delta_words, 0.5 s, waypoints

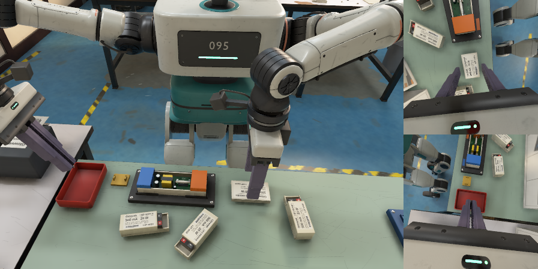R -280 438 382, 43 90 -2, -6 0 -100, 5. L 116 468 365, 0 100 0, 6 0 100, 62. Base. Camera 1341, 1 68 73, 100 -2 0

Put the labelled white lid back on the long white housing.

R right 0 close 5 L right 2 down 34 tipaway 0 B500500500
